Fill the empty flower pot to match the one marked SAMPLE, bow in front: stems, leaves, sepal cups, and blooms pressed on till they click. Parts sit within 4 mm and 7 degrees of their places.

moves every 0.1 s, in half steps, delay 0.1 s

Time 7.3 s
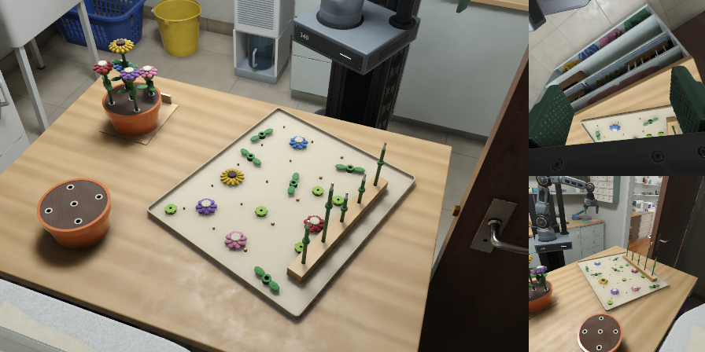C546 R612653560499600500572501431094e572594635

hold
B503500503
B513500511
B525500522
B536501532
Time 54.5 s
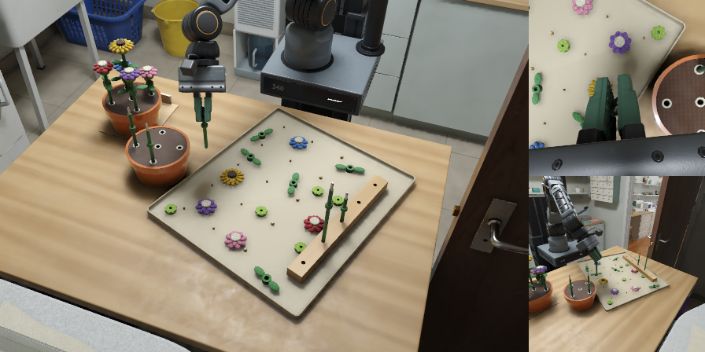C546 R461674469499579438400501502007e510601561

R432508520502514501500
R455516512499508502500
R477516505499506502500
R492510502
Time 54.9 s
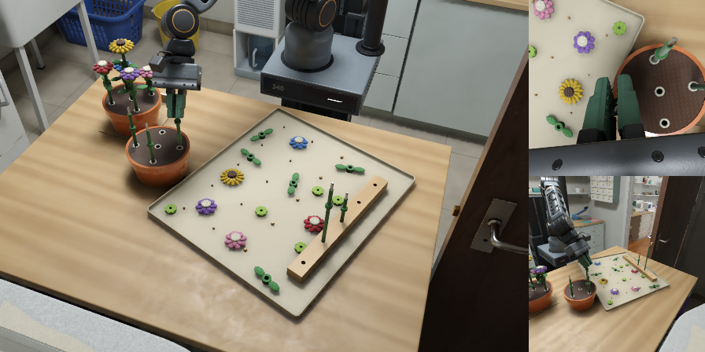C546 R451676472494579439400500509006e507603560

R499506502
hold
hold
hold
R500508500
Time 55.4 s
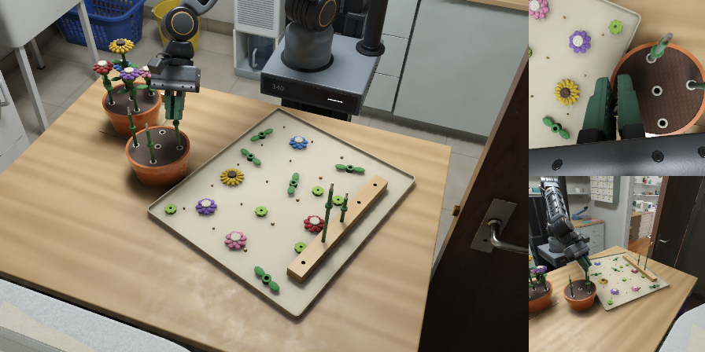C546 R450677472494579439401500510006e506603560

R502514501
R502516501
R500514500
R500510500
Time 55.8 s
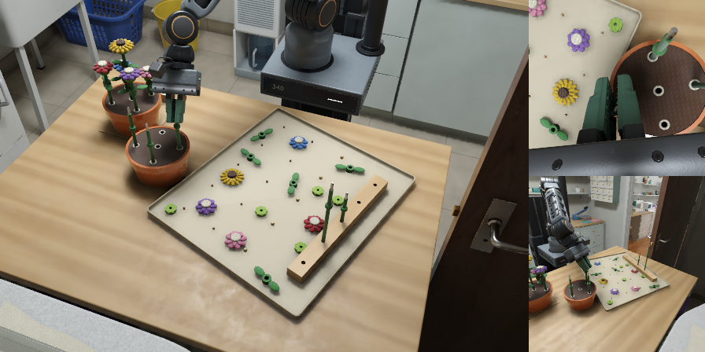C546 R450680472494579439401500510006e505604559

hold
hold
hold
R500518500
R500534500
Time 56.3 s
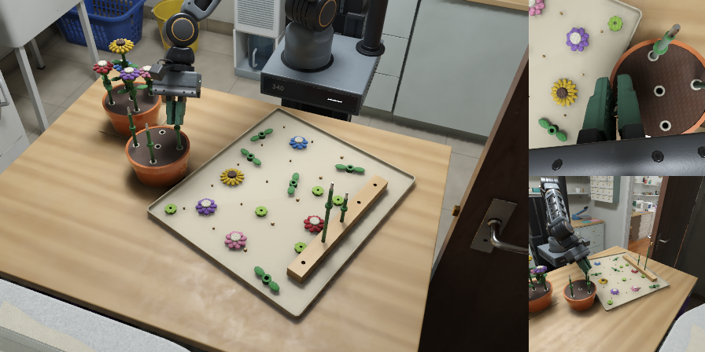C546 R450681472494579439401500510006e505604558

R499538497
R500532500
R500524500
R500518500500500500525
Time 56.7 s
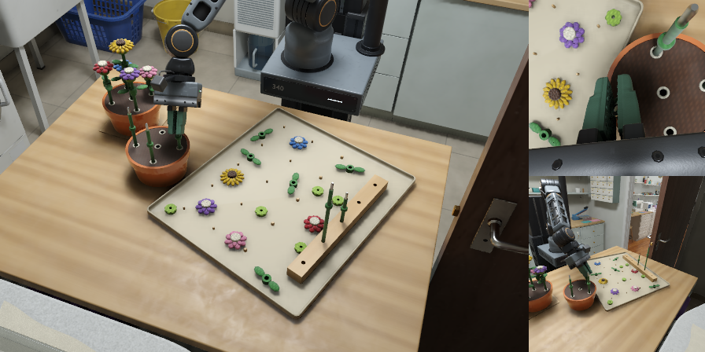C546 R450688472494579439401500510006e503606557

R500510500
hold
hold
hold
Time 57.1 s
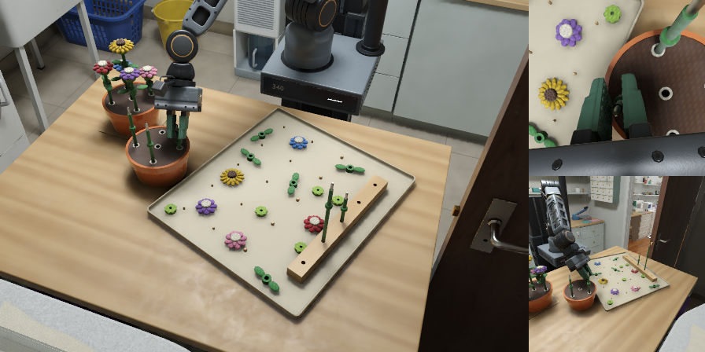C546 R450691472494579439401500510022e502606556

hold
hold
hold
R500474500
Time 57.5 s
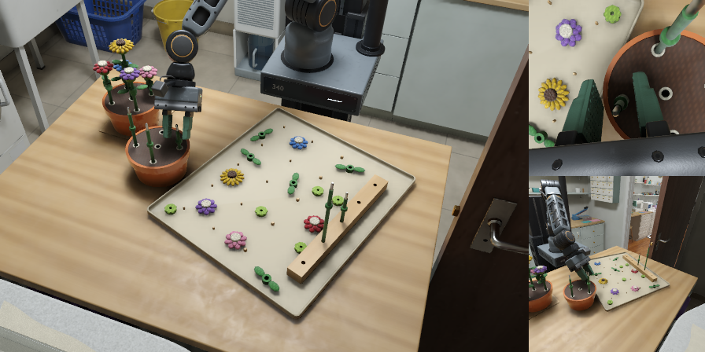C546 R450691472494579439401500510031e502606556

R503448499
R515432493500496500500
R532430483500492500500
R559448471501490498500
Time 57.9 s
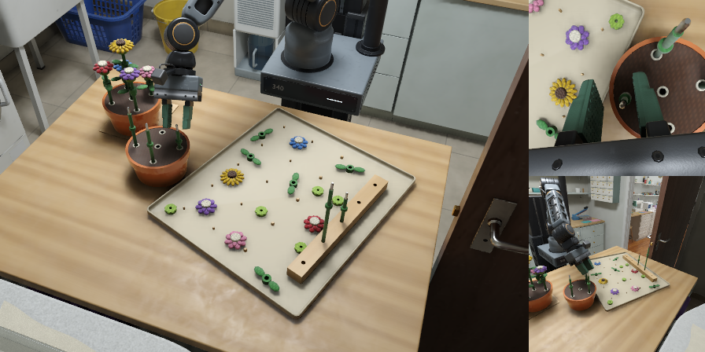C546 R452681472494579439400500509031e505604558

R586472460501486498500
R597488453500484500500
R598496454500482500500
R598502454498482499500
